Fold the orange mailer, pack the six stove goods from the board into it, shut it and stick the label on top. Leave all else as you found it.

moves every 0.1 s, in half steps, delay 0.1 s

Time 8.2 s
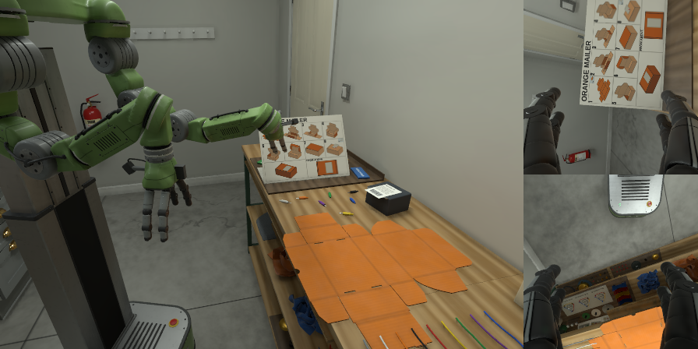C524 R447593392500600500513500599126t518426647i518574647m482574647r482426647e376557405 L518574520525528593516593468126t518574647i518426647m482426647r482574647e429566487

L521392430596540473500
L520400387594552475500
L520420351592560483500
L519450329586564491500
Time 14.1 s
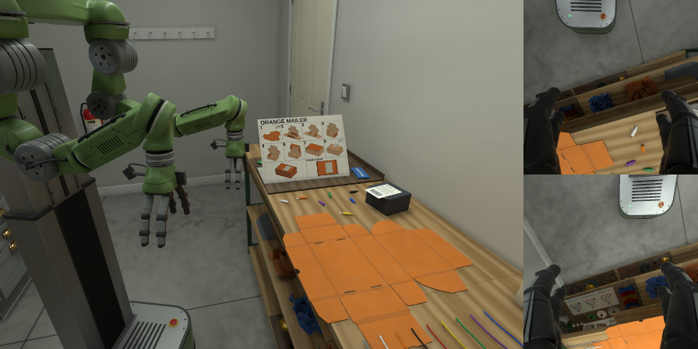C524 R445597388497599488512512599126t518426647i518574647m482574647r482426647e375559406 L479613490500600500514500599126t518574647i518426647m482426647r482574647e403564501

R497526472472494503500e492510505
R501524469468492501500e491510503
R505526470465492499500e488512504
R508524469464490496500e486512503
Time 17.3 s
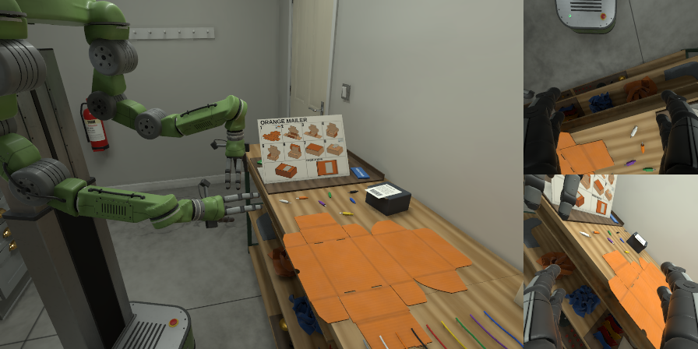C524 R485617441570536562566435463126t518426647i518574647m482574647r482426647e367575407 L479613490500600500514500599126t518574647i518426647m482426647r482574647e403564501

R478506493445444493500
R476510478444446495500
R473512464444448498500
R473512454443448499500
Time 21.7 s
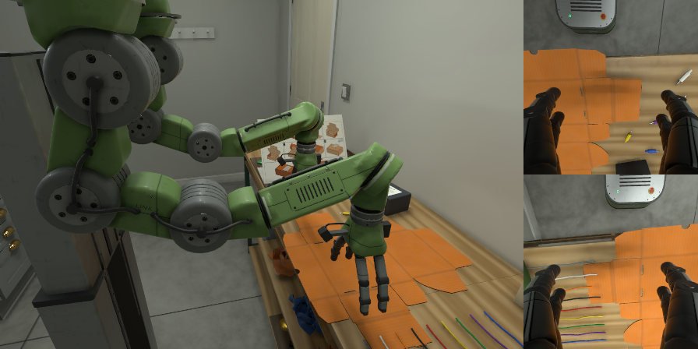C524 R555614361500600500482500598126t518426647i518574647m482574647r482426647e481564346 L539613455500600501483499598126t518574647i518426647m482426647r482574647e464564443

B516484509
B509491505
hold
hold
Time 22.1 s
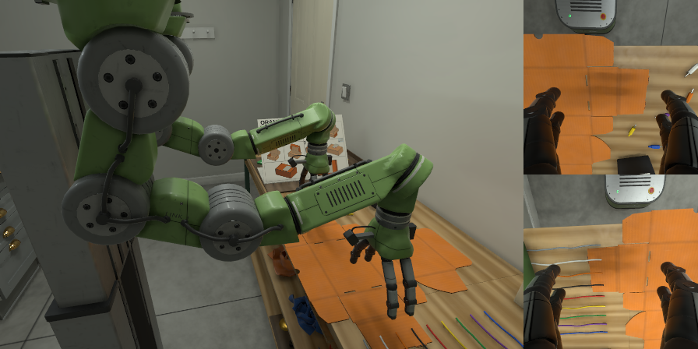C524 R563614360500600500480500598126t518426647i518574647m482574647r482426647e487564344 L544613453499600501480499598126t518574647i518426647m482426647r482574647e468564440

hold
hold
hold
hold
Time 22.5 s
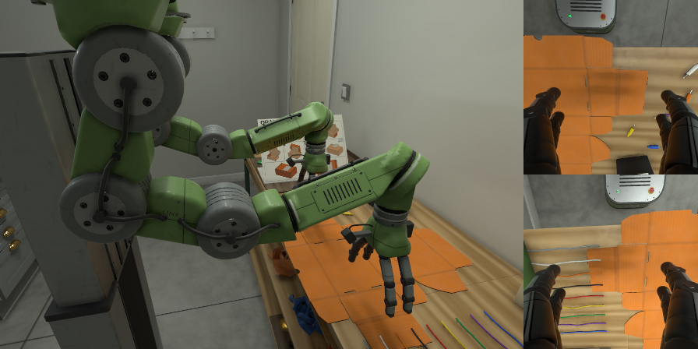C524 R561613361500600499480501598126t518426647i518574647m482574647r482426647e488564344 L543613454500600500480500598126t518574647i518426647m482426647r482574647e468564440

hold
hold
hold
hold
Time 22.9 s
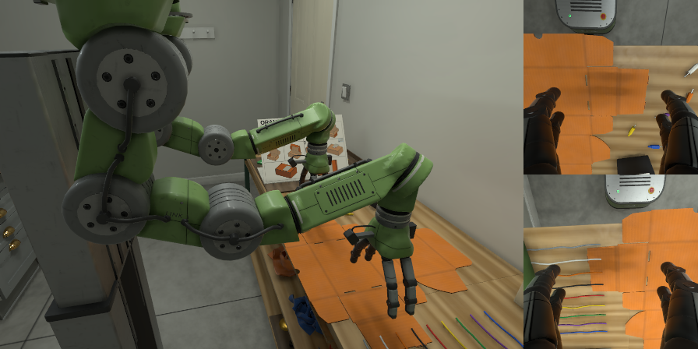C524 R562613360500600500480500598126t518426647i518574647m482574647r482426647e488564344 L544613453500600500480500598126t518574647i518426647m482426647r482574647e468564440

hold
hold
hold
hold
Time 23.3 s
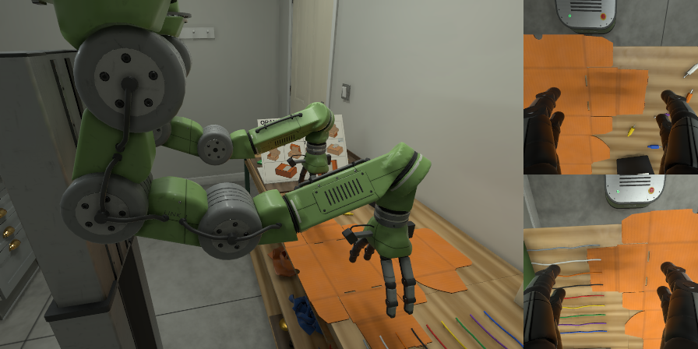C524 R562613360500600500480500598126t518426647i518574647m482574647r482426647e488564344 L543613453500600500480500598126t518574647i518426647m482426647r482574647e468564440

hold
hold
hold
hold
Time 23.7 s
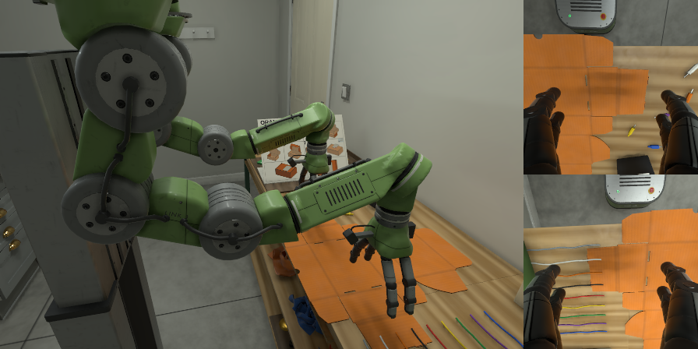C524 R562613360500600500480500598126t518426647i518574647m482574647r482426647e488564344 L544613453500600500480500598126t518574647i518426647m482426647r482574647e468564440

hold
hold
hold
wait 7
R521510511502500501500t500502500i500498500m500498500r500502500 L523512505498500499500t500498500i500502500m500502500r500498500
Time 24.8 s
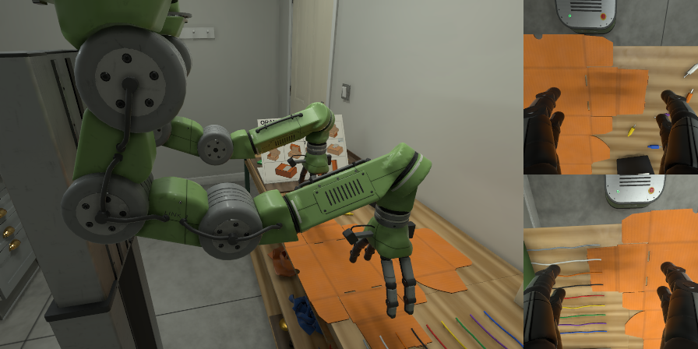C524 R562613360500600500480500598126t518426647i518574647m482574647r482426647e488564344 L544613453500600500480500598126t518574647i518426647m482426647r482574647e468564440

R543522525t500507500i500493500m500493500r500507500 L546524510t500493500i500507500m500507500r500493500
R556526531504498500500t500512500i500488500m500488500r500512500 L559532516496498500500t500488500i500512500m500512500r500488500
R556528531506498499500t500511500i500489500m500489500r500511500 L560532517t500489500i500511500m500511500r500489500
R554528527506500499500t500509500i500489500m500489500r500511500 L557530518497498498500t500491500i500511500m500511500r500489500
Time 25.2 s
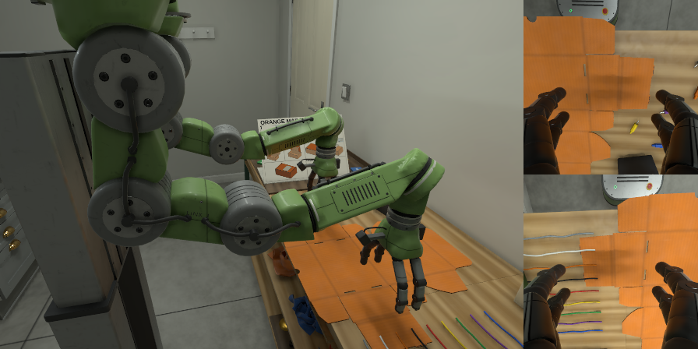C524 R572619366498600502479498598109t518437647i518563647m482563647r482437647e498564347 L555619456499600498480502598109t518563647i518437647m482437647r482563647e479565442

R549530527t500506500i500489500m500489500r500511500 L552528515495500497500t500494500i500511500m500511500r500489500
R549530527504500498500t500505500i500489500m500489500r500511500 L551528514t500495500i500511500m500511500r500489500
R552530531506498499500t500505500i500489500m500489500r500511500 L552528512498498496500t500495500i500511500m500511500r500489500
R556530531506498499500t500507499i500489497m500489497r500511497 L553532513498498496500t500494499i500511497m500511497r500489497
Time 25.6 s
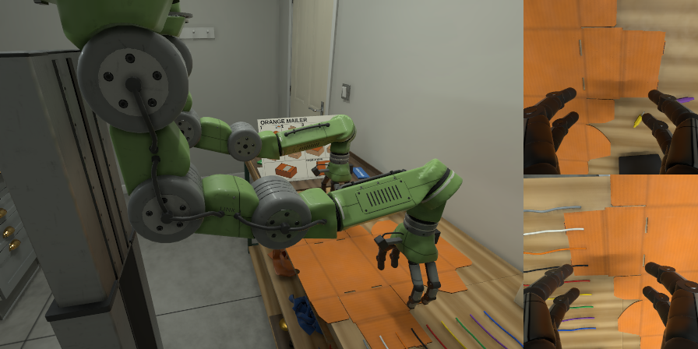C524 R583626372498600505479495598089t518445647i518550647m482550647r482450647e510562350 L566626459500600495479505598090t518555647i518450647m482450647r482550647e490563445

R557532530t500508500i500489493m500489493r500511493 L552534515497498498500t500492500i500511493m500511493r500489493
R549536527504500498500t500508500i500488488m500488488r500512488 L547536511497498498500t500492500i500512488m500512488r500488488
R537536524504500498500t500509497i500488486m500488486r500512486 L538538508t500491497i500512486m500512486r500488486
R525538521504500498500t500509494i500489490m500489490r500511490 L525540502499500497500t500491494i500511490m500511490r500489490
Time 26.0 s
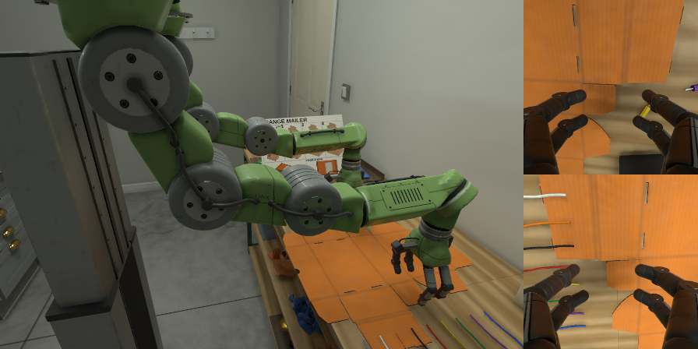C524 R594633377497600507478493597063t518455646i518534636m482534636r482466636e521559353 L577634461500600492478507597064t518545646i518466636m482466636r482534636e501560448

R515538517t500509491i500497495m500497495r500503495 L517538496t500491491i500503495m500504495r500496495
R504540512t500510488i500497499m500497499r500503499 L509540494499500497500t500490488i500503499m500503499r500497499
R499540509t500511490 L503540492t500489490
R498536506t500508497i500495498m500495498r500505498 L497538493t500492497i500505498m500505498r500495498
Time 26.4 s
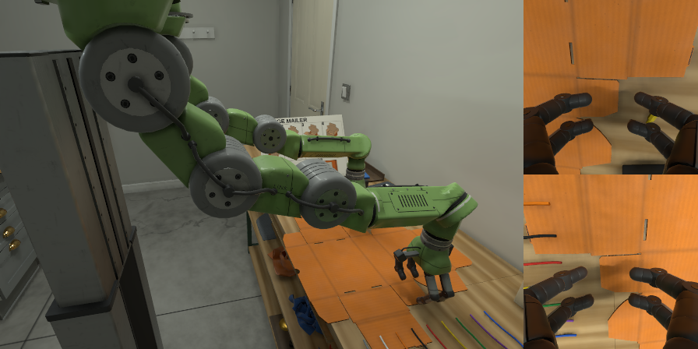C524 R596642380497600508478492597044t518468633i518529631m482529631r482471631e526558355 L580642460501600492478508597045t518532633i518471631m482471631r482529631e505560449

R501528503t500507502i500484493m500484493r500516493 L496532495t500493502i500516493m500516493r500484493
R498524499t500495502i500501500m500501500r500499500 L496526495t500505502i500501500m500499500r500501500
R497522498t500498497i500504502m500504502r500496502 L495520497t500501497i500496502m500496502r500504502
R495512497t500502495i500506503m500506503r500494503 L494510498t500498495i500494503m500494503r500506503
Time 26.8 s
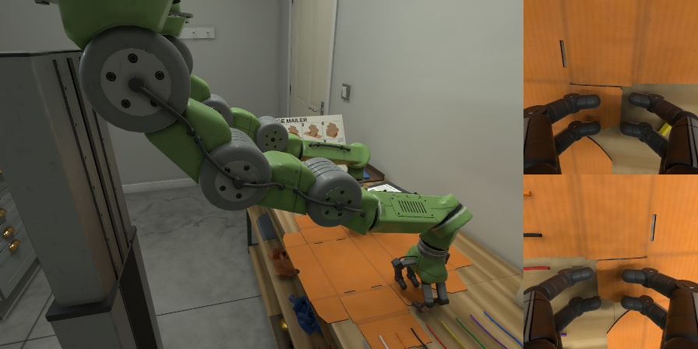C524 R597648381498600508478492597039t518469634i518524629m482524629r482476629e528558356 L579649459501600492478508597038t518531634i518477629m482476629r482524629e506561449

Rt500503496i500504501m500504501r500496501 Lt500497496i500496501m500496501r500504501
Rt500502499
R496498500
hold
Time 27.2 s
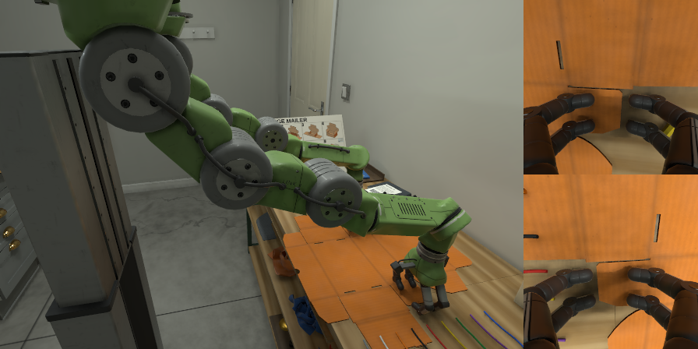C524 R597649381498600508478492597039t518472631i518528630m482528630r482472630e528558356 L579649459501600492478508597039t518528630i518473630m482472630r482528630e506561449

hold
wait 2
R494496498
R492494497 L496496500
hold
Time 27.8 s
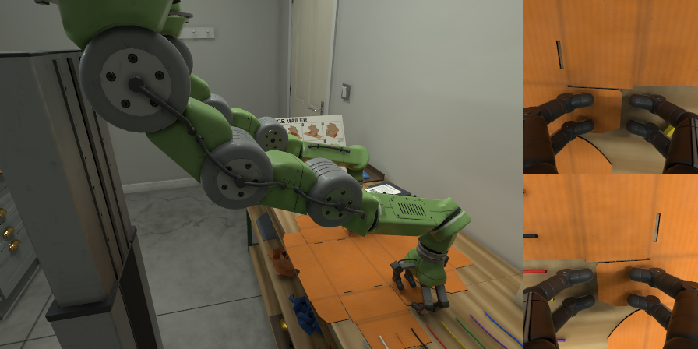C524 R597649381498600508478492597039t518472631i518528630m482528630r482472630e527558356 L579649459501600492478508597039t518528630i518473630m482472630r482528630e506561449

L497496498
hold
hold
R497500498 L497500501
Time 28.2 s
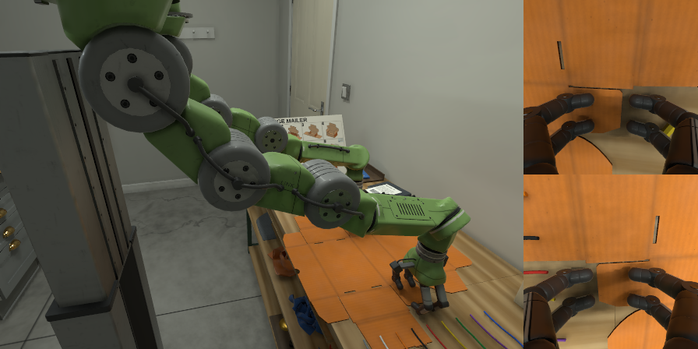C524 R596648381498600508478492597039t518472631i518528630m482528630r482472630e527559356 L579649459501600492478508597039t518528630i518473630m482472630r482528630e506561449

R497504498 L497504501
R497508498 L497506501
R497508498 L497508498
R495508497 L497508498
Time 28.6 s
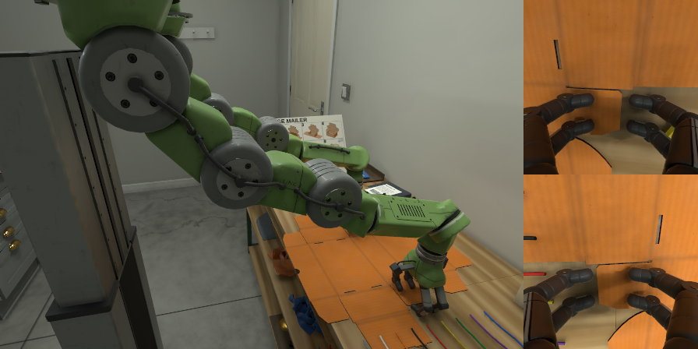C524 R596650380498600508478492597039t518472631i518528630m482528630r482472630e528558356 L579650460501600492478508597039t518528630i518473630m482472630r482528630e507561449

R496496500 L496496500t500500501
R496494500t500499500 L494496498
Lr500500501
hold
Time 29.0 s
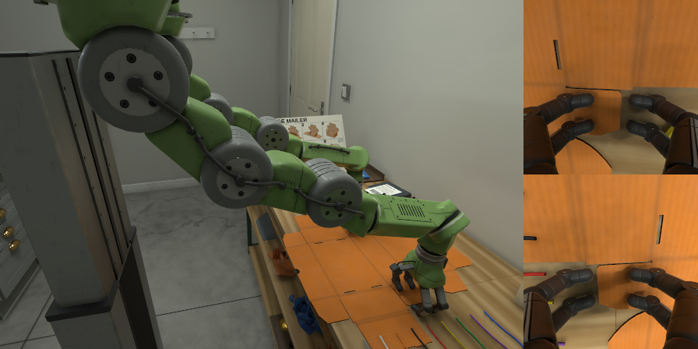C524 R596650380498600508478492597040t518472630i518528630m482528630r482472630e528558356 L579650460501600492478508597039t518528630i518473630m482472630r482528630e506561449

hold
hold
R497500498 L499500494
R497502501501498498500 L499500490
R497500505 L500500486
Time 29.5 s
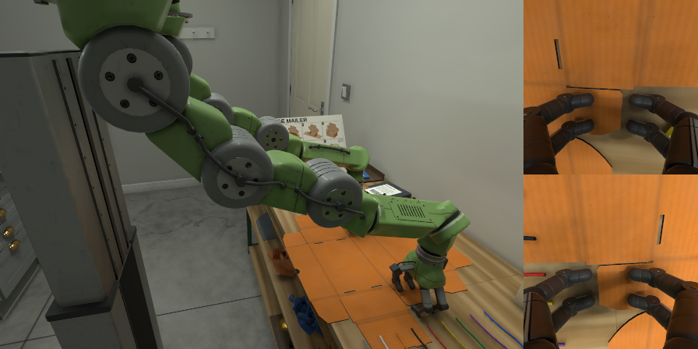C524 R597650380498600508478492597040t518472630i518528630m482528630r482472630e528558356 L580650459502600492478508597039t518528631i518473630m482472630r482528631e507561449

R495498511 L499500483
R494500513 L499500483
R492500512 L497500486
R492500509502500501500 L497500491
